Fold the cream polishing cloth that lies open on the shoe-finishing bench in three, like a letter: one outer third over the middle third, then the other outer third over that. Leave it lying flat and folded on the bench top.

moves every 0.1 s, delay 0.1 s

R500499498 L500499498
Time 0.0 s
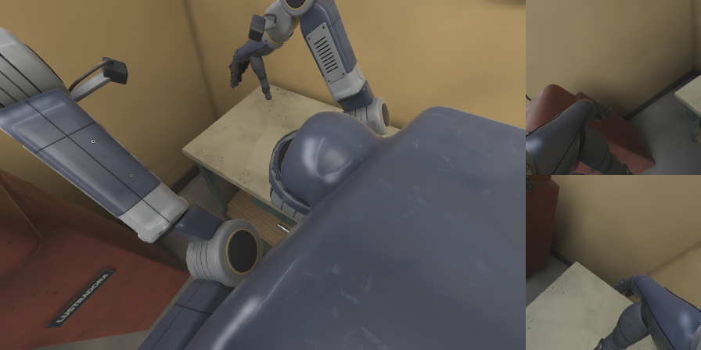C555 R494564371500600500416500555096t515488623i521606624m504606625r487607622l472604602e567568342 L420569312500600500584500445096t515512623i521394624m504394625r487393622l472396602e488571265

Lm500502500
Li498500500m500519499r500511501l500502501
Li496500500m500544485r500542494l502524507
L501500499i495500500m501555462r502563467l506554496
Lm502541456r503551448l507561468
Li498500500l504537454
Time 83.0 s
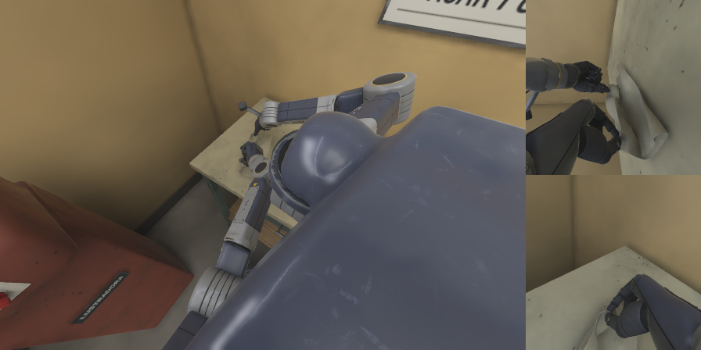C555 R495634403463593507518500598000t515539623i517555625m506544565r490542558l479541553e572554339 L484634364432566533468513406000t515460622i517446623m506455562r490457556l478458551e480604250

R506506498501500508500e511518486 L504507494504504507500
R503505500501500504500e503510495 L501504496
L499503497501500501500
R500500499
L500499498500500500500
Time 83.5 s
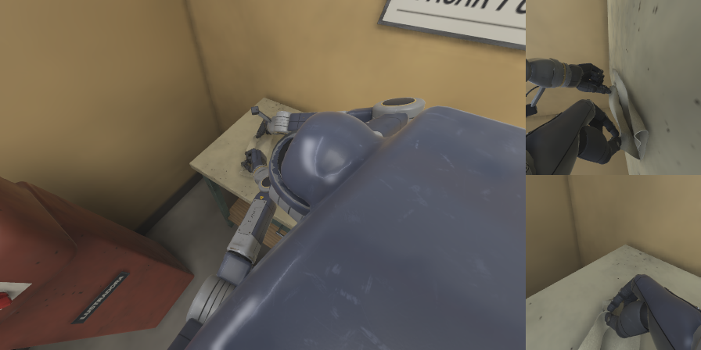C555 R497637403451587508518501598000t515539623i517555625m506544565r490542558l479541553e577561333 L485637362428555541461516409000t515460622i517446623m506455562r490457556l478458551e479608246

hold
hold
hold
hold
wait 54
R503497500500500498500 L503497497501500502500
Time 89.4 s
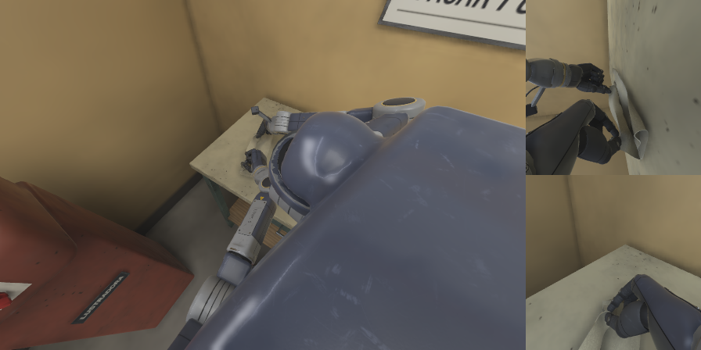C555 R497637403451587508518501598000t515539623i517555625m506544565r490542558l479541553e577561333 L485637362428556541461515409000t515460622i517446623m506455562r490457556l478458551e479608246

R505495501500500497500 L506495494501500503500
R506495501500500497500 L507495493501501503500
R506495500500500497500 L506495494501501503500
hold
hold
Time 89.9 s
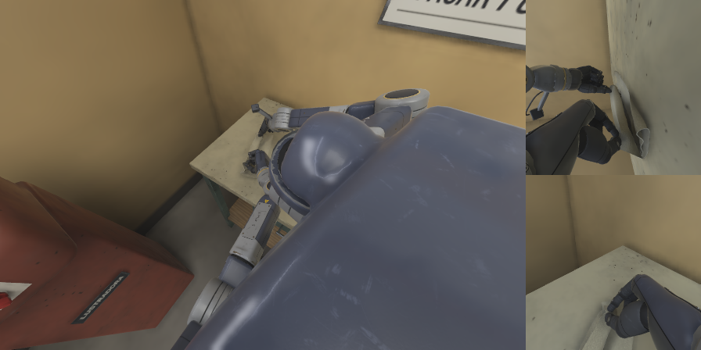C555 R499635404455589508518500598000t515539623i517555625m506544565r490542558l479541553e577557334 L488635360425551542459515410000t515460622i517446623m506455562r490457556l478458551e480609245

R501499500 L500500498
hold
hold
Rt501505499
hold
hold
Ri500495498
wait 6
R506499498499500496500t501504499i500497499m500500501r500500501 L506499497500500498500t501494498i501506498m500500501r500500501
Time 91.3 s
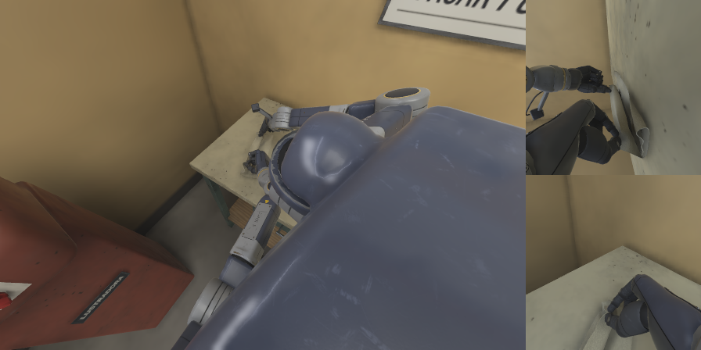C555 R500635404455589508518500598000t515538624i516554625m506544565r490542558l479541553e577557334 L488635360425551542459515410000t515460622i517446623m506455562r490457556l478458551e480609245

R513500497499500492500t501498500i500504500m500499503r500499504l501499503 L512500495500500496500t500502500i500499500m500500504r500501502l501501503
R517500496498500489500t501491500i499511500m500500507l500499503 L516500494498499492500t500511502i499490502m500501509r500501505l501502507
R519501496497500487500t500488500i498513501l500499503 L518500494496498488500t500513502i499488502m500501506r500502505l500502505
R519503496497500486500i499510501m500500505r500500502e491479508 L518500495495498486500t500511502i499489502
R519504496498500486500m500500502r500500502l500500502e489482509 L518502494494497484500i499495500m500500502r500500502l500500502
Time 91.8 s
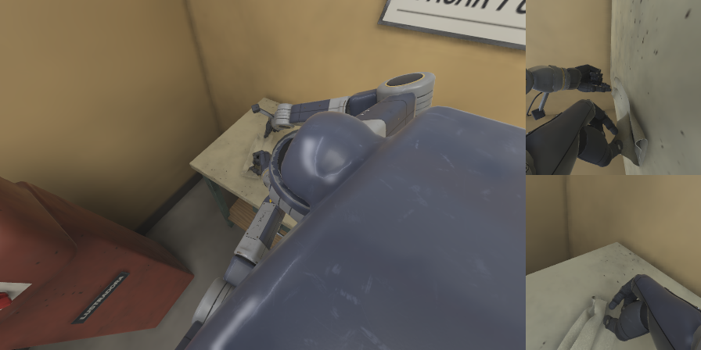C555 R508636403472596505519500598010t515530624i515565625m507544572r490541562l479539556e574547337 L496636358433563538463517409009t515470624i516436625m506456570r490459561l478460557e484607245

R517503496498500487500m500500502r500500502e491486507 L516502494493496484500r500500502
R515501497498500489500r500500502l500500502 L515500494493497484500t500501500m500500502r500500502
R512495500498500491500r500500502l500500502 L511494494493497484500m500500502r500500502l500500501
R509489502499500493500 L507487492493497484500m500500502r500500502
R504484506r500499501 L500480488492498484500m500500502
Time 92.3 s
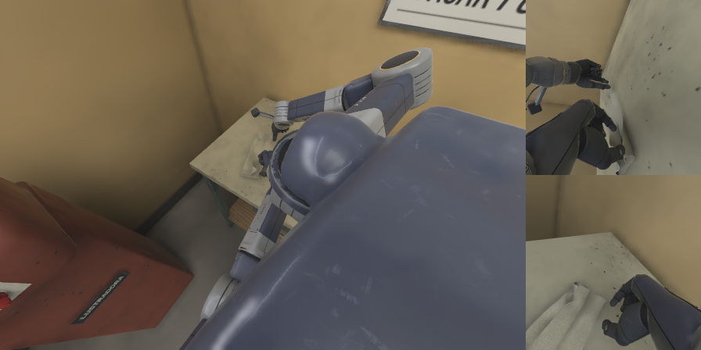C555 R517637403492600501518500598014t515527624i515567625m507544574r490541565l478539558e571542339 L503637355452583526473514405014t515474625i515433625m506457572r490459564l478460558e487604246

R499480509r500499501 L494474485492498483500r500501501l501500501
R496482513500500501500 L489473482492498484500r500501501
R494486514500500503500e493493504 L487477482492499486500
R496492509 L491486488495499491500
L496495495
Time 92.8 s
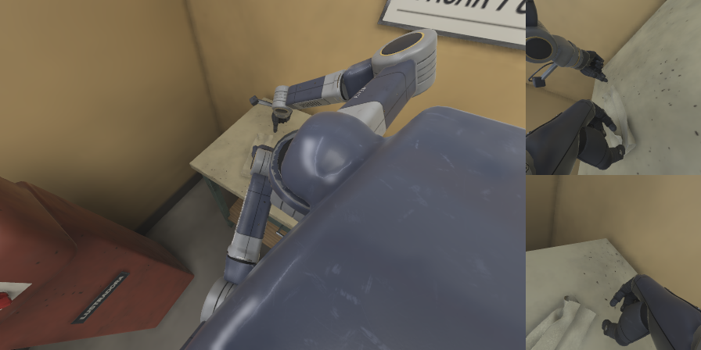C555 R516629409493600501518500598014t515527624i515567625m507544574r490540566l478539559e568536340 L501625347478597512479508402014t515474625i515432625m506457574r490460566l479461560e487605246

hold
hold
R491500497500500499500 L491502503499500498500
R479501497500500497500 L480504508497500495500
R466503498500500494500 L469506514496500493500
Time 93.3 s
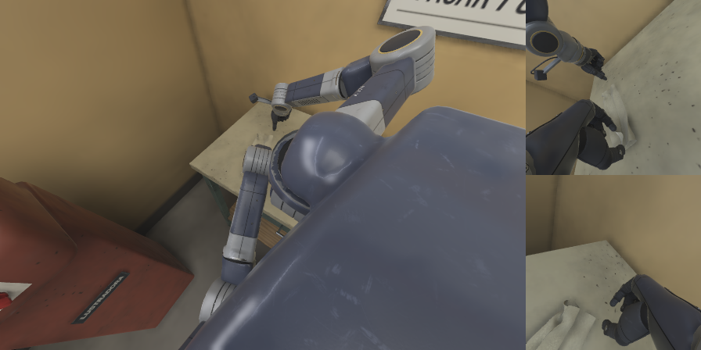C555 R513628410493600501519500598014t515527624i515567625m507544574r490540566l478539559e564536343 L498625347483598509480506402014t515474625i515432625m506457574r490460566l479461560e484604248

R458504498499500493500e463506525 L461507518496500491500
R455505497499500492500e457506525 L458509519496500489500
R457504497499500492500e456508522 L460508517496500490500
R465503497499500494500e463507516 L468506513496500492500
R476501497499500496500 L478503509497499494500
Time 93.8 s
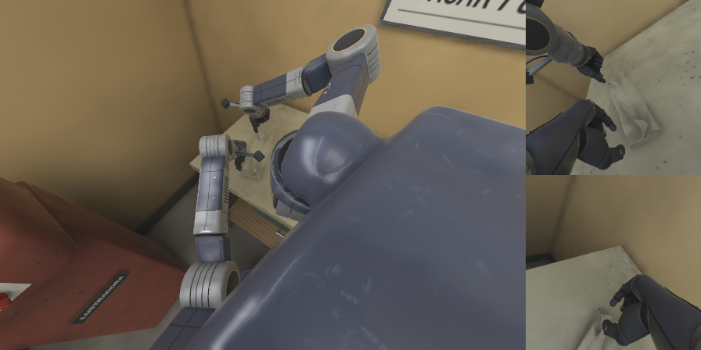C555 R492631408507600499518500598014t515527624i515567625m507544574r490540566l478539559e544539354 L478629357501600500481500402014t515474625i515432625m506457574r490460566l479461560e475596257

R489500498500500498500 L489501504
R497499498
L501499498501500500500
hold
hold
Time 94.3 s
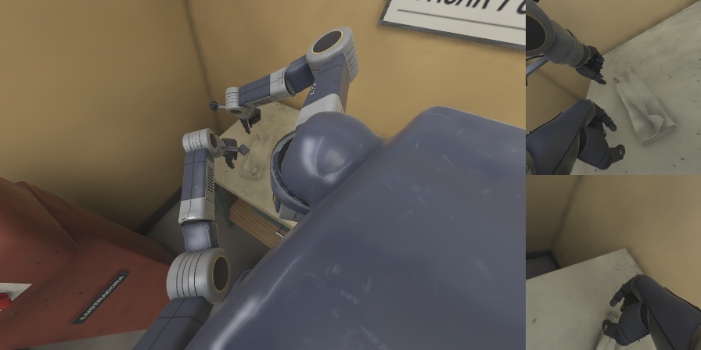C555 R487631408510600499518500598014t515527624i515567625m507544574r490540566l478539559e540540355 L474630359505600499481499402014t515474625i515432625m506457574r490460566l479461560e473594259

hold
L499499499
R500499499 L499499499
hold
hold
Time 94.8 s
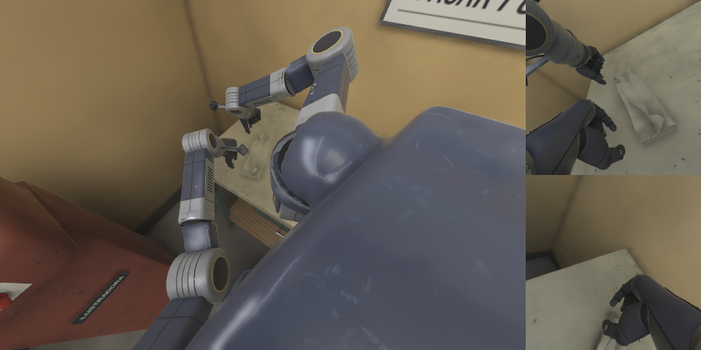C555 R487631408510600499518500598014t515527624i515567625m507544574r490540566l478539559e540540355 L474630359505600499481500402014t515474625i515432625m506457574r490460566l479461560e472594259

Rt500495501i500505500 L495495490t500501500
Rt500487501i500513500 L488490480500500501500t500502500i500498500
R501497491502500501500 L482485471
R502496482503500501500 L477482464500500501500t500503500i500497500e500518486
R504496472505500501500 L474481460500500501500e499517486
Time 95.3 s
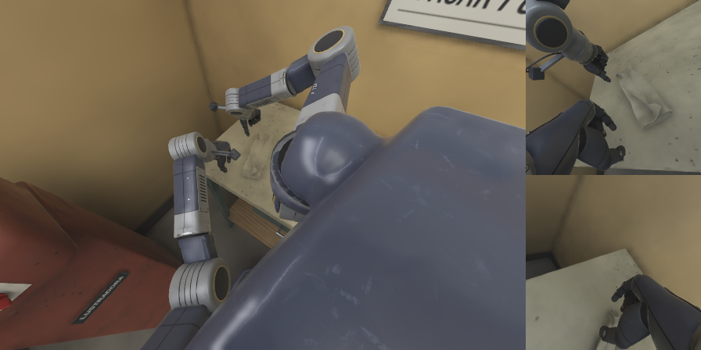C555 R487631405509600501518498598032t515515625i515580626m507544574r490540566l478539559e542539355 L466624348504600500482500402017t515476625i515430625m506457574r490460566l479461560e473602253

R505496465507500502500 L474481459500500501500t500503500i500497500e496515487
R504496463507500502500 L474482460500500502500e494512489
R503497463507500502500 L474483460t500503500i500497500e493510491
R502499462508500501500 L473485459499501501500e492509492
R502500462508500501500 L474486460t500503500i500498500
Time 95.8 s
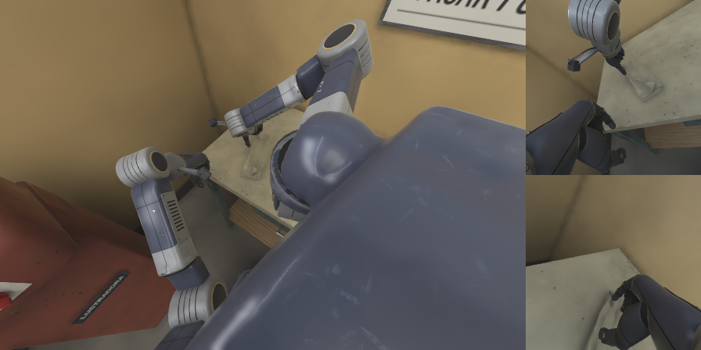C555 R489629388505599513518486597033t515514625i515580625m507544574r490540566l478539559e545537353 L453616329501600501482501402023t515479625i515427625m506457574r490460566l479461560e471609247

R501502462507500500500 L479488467499500501500
R501505463507500499500 L485492476
R500512466507499500500e489531508 L492496487
R500517472506499500500e489538506
R500517484504500499500
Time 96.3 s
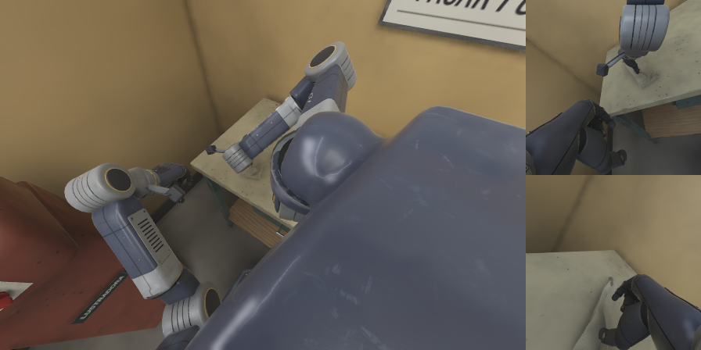C555 R489634369505596528518472594033t515514625i515580625m507544574r490540566l478539559e540551357 L444612316500600500482500402026t515481625i515425625m506457574r490460566l479461560e467612244

R501514495
R507508505e511508497
R514504511e525507492 L500499498
R517501514e532503490
R517500516e530501489
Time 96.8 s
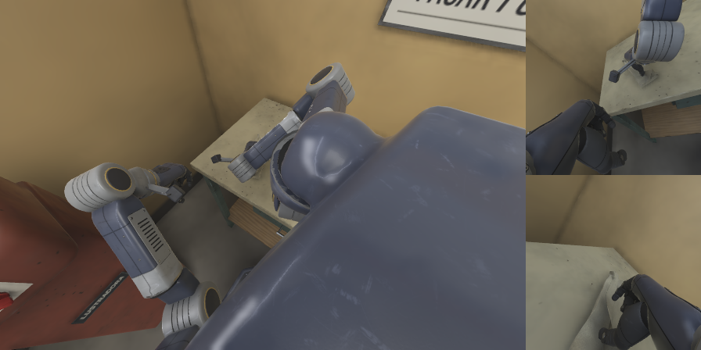C555 R494639372506595529518470594033t515514625i515580625m507544574r490540566l478539559e547557355 L444612316500600500482500402026t515481625i515425625m506457574r490460566l479461560e467612244

R515501518
R513500520
R510499522e518496492
R508499522e518503491
R506499513e510504494
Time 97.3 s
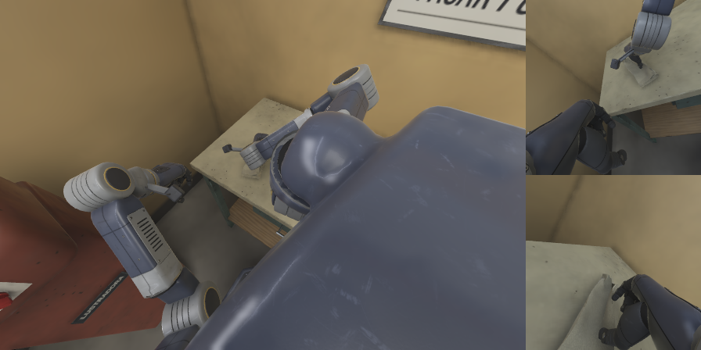C555 R500639383506596529517470594033t515514625i515580625m507544574r490540566l478539559e556555351 L444612316500600500482500402026t515481625i515425625m506457574r490460566l479461560e467611244

Re504501498
R500499499
hold
hold
hold
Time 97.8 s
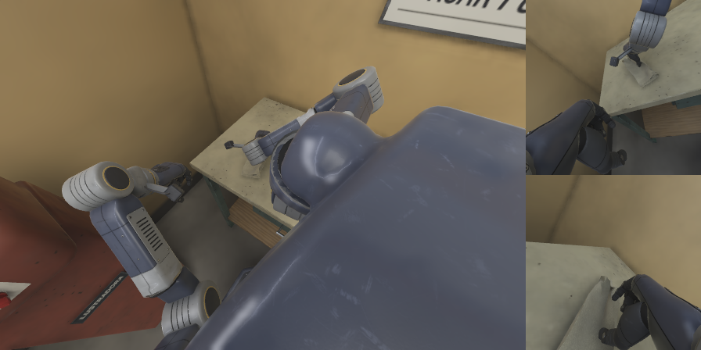C555 R501639385506595529517470594033t515514625i515580625m507544574r490540566l478539559e559555349 L444611316500600500482500402026t515481625i515425625m506457574r490460566l479461560e467611245

hold
R499499502502493500500
R498499507503486500500
R499498515504483500500
R501498522504483500500e510486493
R503498525503485500500e508485494
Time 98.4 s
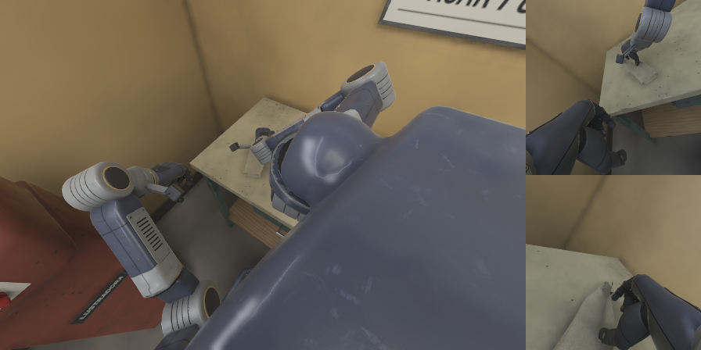C555 R500639391499594534498466594033t515514625i515580625m507544574r490540566l478539559e562552347 L444611316500600500482500402026t515481625i515425625m506457574r490460566l479461560e467611245

R504498527503487501500e507491494
R504498528502491501500e505495496
R505497528501496500500e500495500
R506497527e497497502
R506497525500499501500e498499501
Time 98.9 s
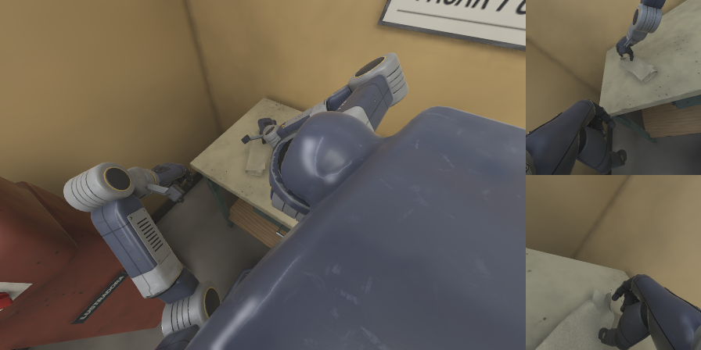C555 R502639408493593536482463591033t515514625i515580625m507544574r490540566l478539559e564547346 L444612316500600500482500402026t515481625i515425625m506457574r490460566l479461560e467612244

R508497524e498499501
R510497523
R510497522499502500500e496501503
R508495522499502499500e496501503
R504489521500499495500e495497503
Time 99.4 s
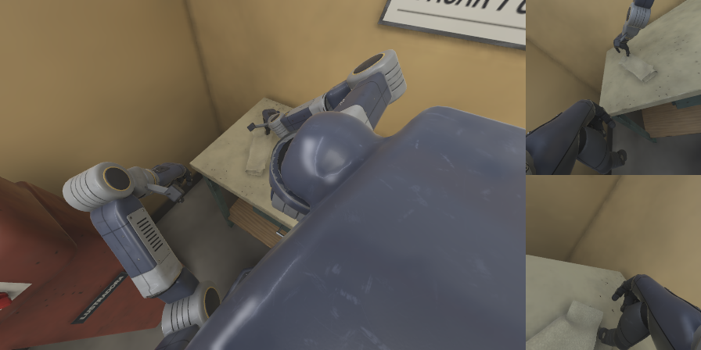C555 R507637422494593535483464592033t515514625i515580625m507544574r490540566l478539559e563546346 L444611316500600500482500402026t515481625i515425625m506457574r490460566l479461560e467611244

R501483518502496491500e492491504
R497481514503494489500e489487505
R494484510503493489500e489490505
R496490505502496493500e493494503
Re496498502
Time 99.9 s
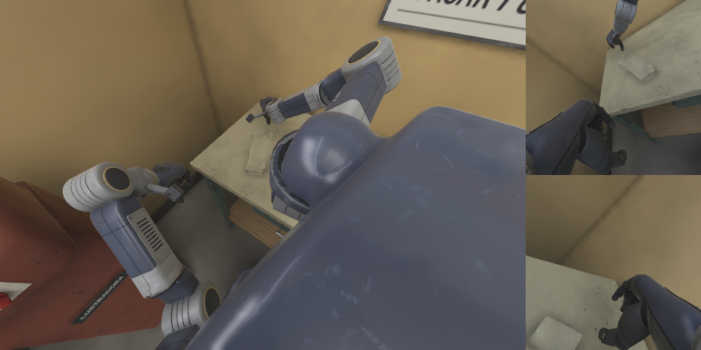C555 R506630429506592538469465589033t515514625i515580625m507544574r490540566l478539559e559542348 L444611316500600500482500402026t515481625i515425625m506457574r490460566l479461560e467611244

hold
hold
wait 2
R501500498
hold
R501499498
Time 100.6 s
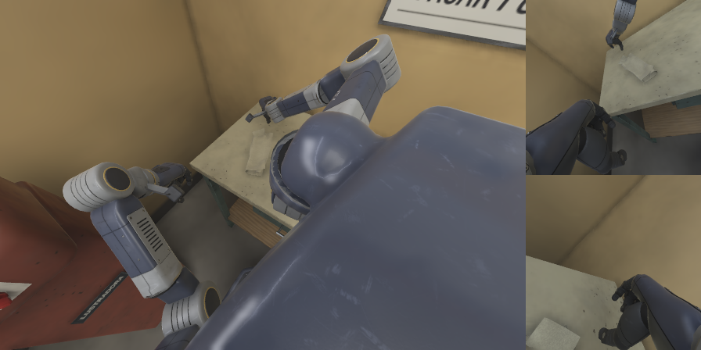C555 R506630429506592538469465589033t515514625i515580625m507544574r490540566l478539559e558541348 L444611316500600500482500402026t515481625i515425625m506457574r490460566l479461560e467611244

hold
hold
hold
L507501506502500500500
L516502514503500500500
L525504522503500500500
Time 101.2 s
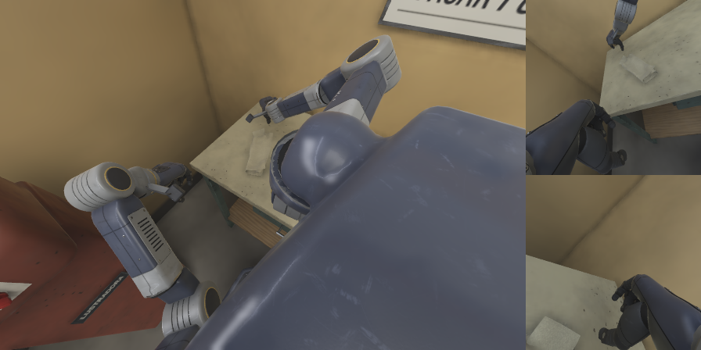C555 R506630429506592538469465589033t515514625i515580625m507544574r490540566l478539559e558541348 L446612318500600501482501402026t515482625i515425625m506457574r490460566l479461560e468612244

L531506528504500499500
L534507530505500499500
L534507530505500499500e514496502
L534508530505500499500e514495503
L534508530506500500500e512494504
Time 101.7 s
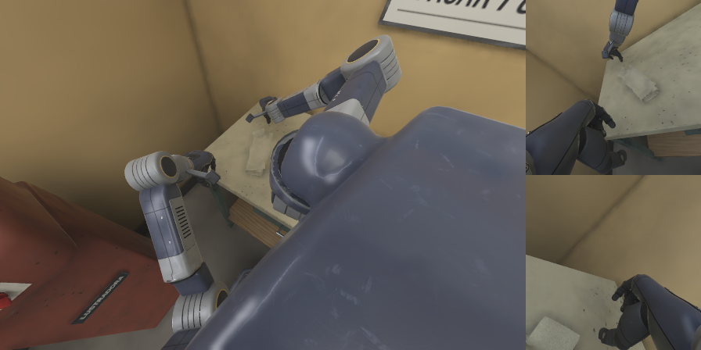C555 R506630429506592538469465589033t515514625i515580625m507544574r490540566l478539559e558541348 L462615333502600507482507402026t515482625i515425625m506457574r490460566l479461560e473610245

L534509530506500500500
R501499497 L535510530505500499500
R502500491499502500500e503504499 L534511530504500499500
R503501484498505500500e508505496 L534512529505500499500
R505505475497508500500e508506496 L534514528505500500500
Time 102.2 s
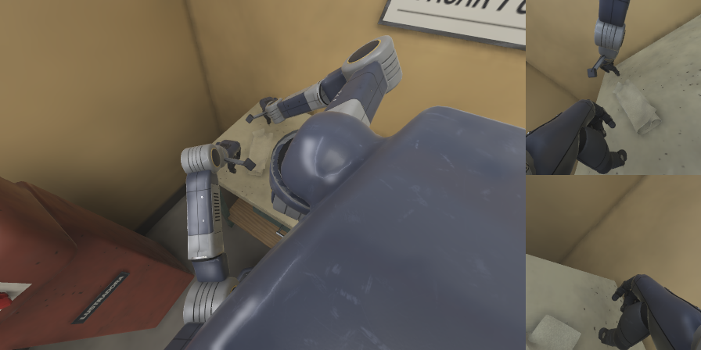C555 R507630427507593537471466590033t515514625i515580625m507544574r490540566l478539559e560542347 L482622353503599516481516403026t515482625i515425625m506457574r490460566l479461560e480605249

R507509470496510500500e504504498 L534516527504500500500
R505512476497509501500e502507500 L533519526504499499500
R503514485498506500500e500512502 L531522523
R501514492e498512503 L522522516502500500500
R500513497e497511503 L513520509
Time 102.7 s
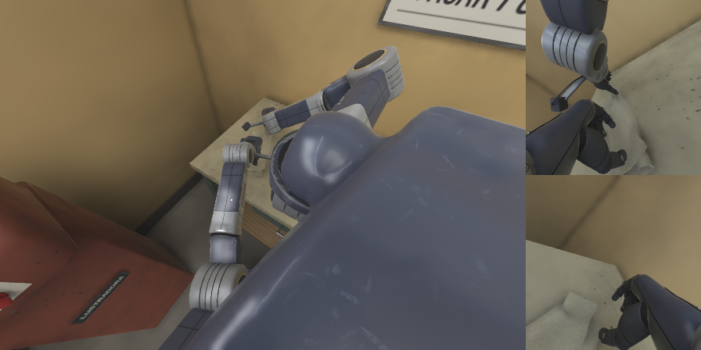C555 R509636416511594531484471594033t515514625i515580625m507544574r490540566l478539559e562546347 L498632366504598520482521404026t515482625i515425625m506457574r490460566l479461560e482597254

R500511498 L505517502
R500508498 L501513499
L500510498
R501503499t501499500 L500509498
Rt501498500 L498505495
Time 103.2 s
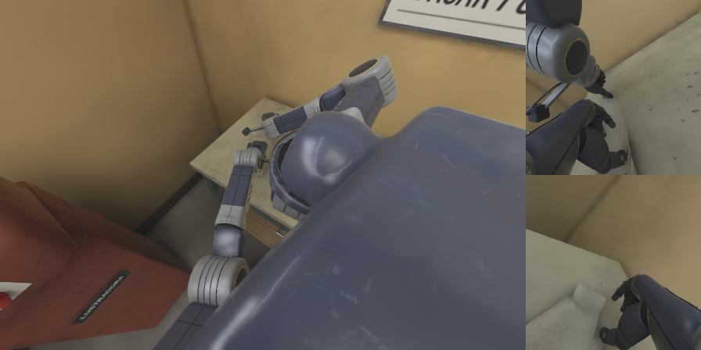C555 R509641415512594531484471594032t514515625i515580625m507544574r490540566l478539559e561549348 L502641369504598522482522404026t515481625i515425625m506457574r490460566l479461560e482595256

Rt501497500 L496502489
Rt501497500 L496502486
Rt502497500 L496501486
Rt502496500 L496501486
L496501487t500504500
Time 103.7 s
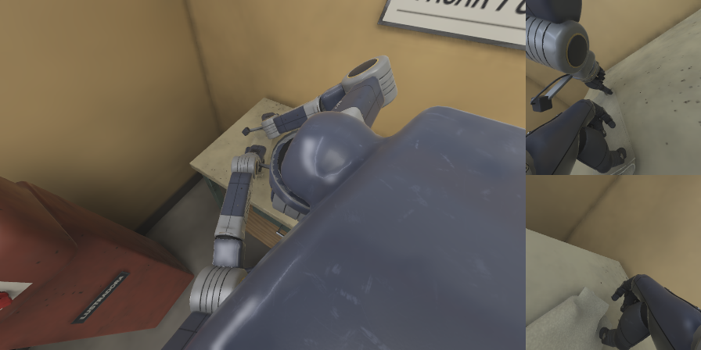C555 R509641415512595531484471595032t514515624i515580625m507544574r490540566l478539559e561549348 L500641365504597522482522404023t515479624i515425625m506457574r490460566l479461560e482601252

L497501491t499505500
Lt499506500
Rt502496500 Lt499507500
hold
hold
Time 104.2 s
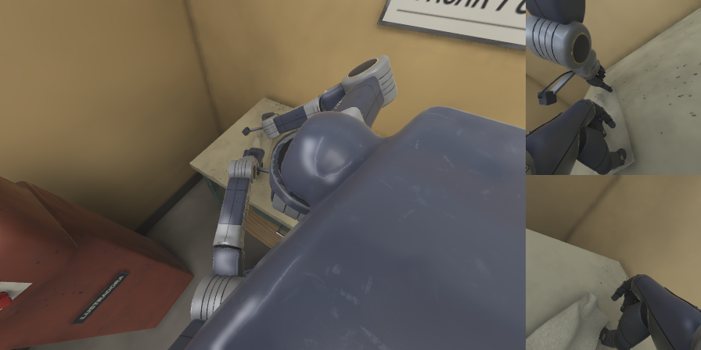C555 R509641416512594531484471595033t515514624i515580625m507544574r490540566l478539559e561549348 L499641361504598522482522404025t515481624i515425625m506457574r490460566l479461560e482604249

Lt500505501
Rt502496501
R500501499 L499499497
R500498499 L498491495t500505501
R500494499 L494482491499500500500
R499488501501499501500 L486474482498500500500t500501500
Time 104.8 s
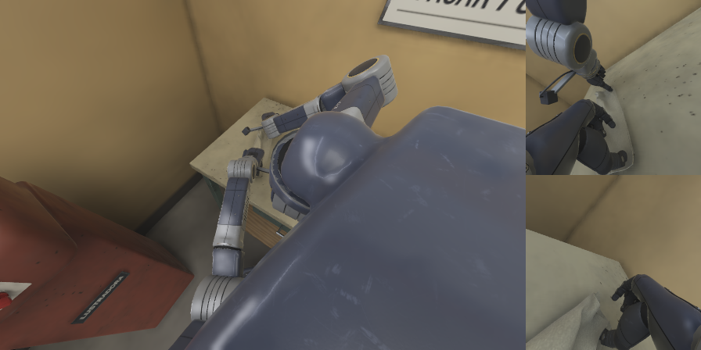C555 R509640415512595530484471595035t516512625i515580625m507544574r490540566l478539559e561548347 L498639360504598521482521404029t515485625i515425625m506457574r490460566l479461560e482605247

R498484502t499500500 L480472474497500501500t500497500
R496483503501498499500t499502500e496488501 L476475470496500501500e498507492
R495485506502497499500t499503500e494489502 L474479469495500501500t500497500e498506493
R494489509502497499500e496495502 L473482468494500501500
R493491510502497499500e499502501 L472484468494500501500
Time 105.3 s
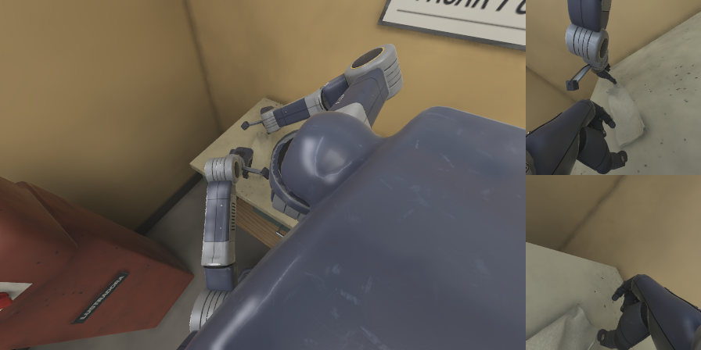C555 R507633418511594533481469593035t516512625i515580625m507544574r490540566l478539559e560543347 L486626346502599515482515403027t515483625i515425625m506457574r490460566l479461560e480611242

R493492511502496499500e500507501 L473484468495501501500
R493494510501496500500e498506502 L474486469495500501500
R494495508501497500500 L479489474495500501500
R496497505501498500500 L486493482
R498498502501499500500 L493496491498500500500
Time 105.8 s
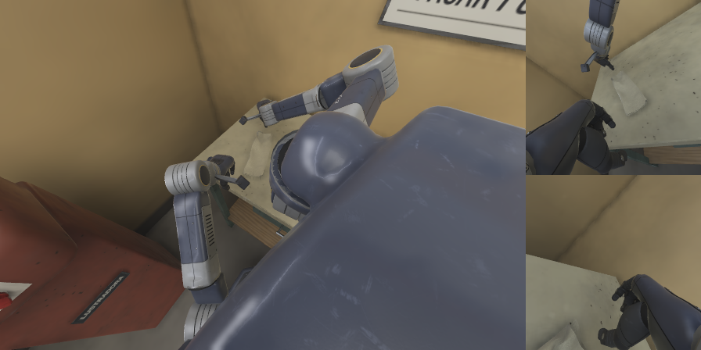C555 R503630424510593536475468591034t516513625i515580625m507544574r490540566l478539559e560545348 L473619330501600506481506402026t515482625i515425625m506457574r490460566l479461560e477614239

R500499500
hold
hold
hold
R501493501502499499500t500498500i500502500 Lt500501499i500498500
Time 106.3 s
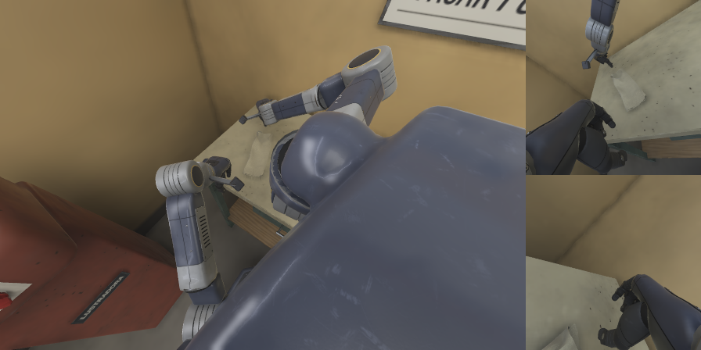C555 R503630425510593536474467591034t516513625i515580625m507544574r490540566l478539559e559545348 L472619329501600505481505402026t515482625i515425625m506457574r490460566l479461560e477613240

R503487505503499497500t500490500i500510500 Lt500510499i500490500
R505481509504499495500 Lt500515500i500485500
R506478511505499494500 Li500487500
R506480509504500495500e495486500
R504485506503500496500e494489501
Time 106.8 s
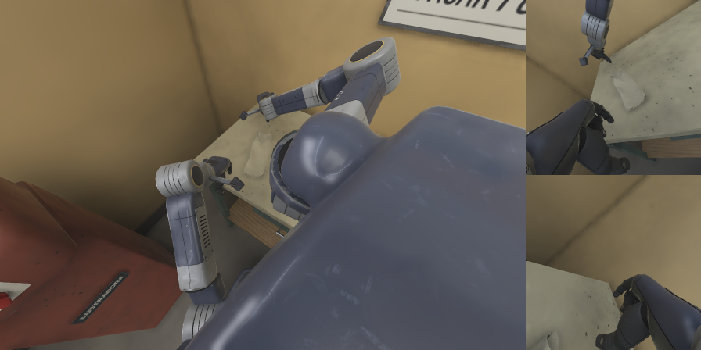C555 R505623429515590542470464588048t516504625i515590626m507544574r490540566l478539559e559541348 L472619329501600505481505402046t515495625i515411625m506457574r490460566l479461560e477613240

R502491503
hold
hold
hold
hold
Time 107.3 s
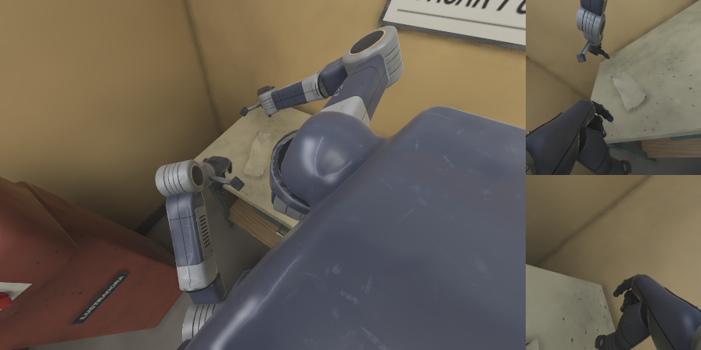C555 R506619431518588544469463587049t516503625i515590625m507544574r490540566l478539559e557538348 L472619329501600505481505402049t515497625i515409625m506457574r490460566l479461560e477613240

hold
hold
hold
hold
hold
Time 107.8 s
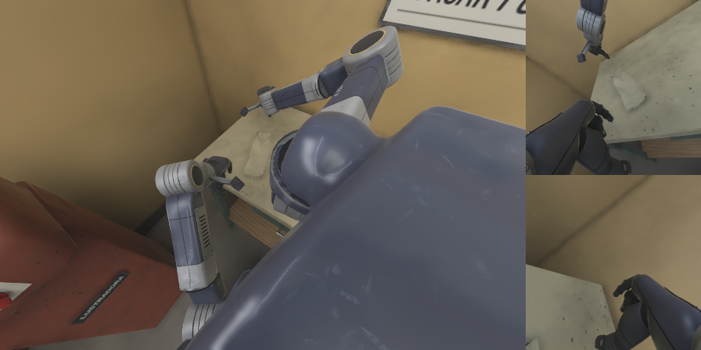C555 R506619431518588544469463588049t516503625i515590625m507544574r490540566l478539559e558538348 L472619329501600505481505402049t515497625i515409625m506457574r490460566l479461560e477613240

done
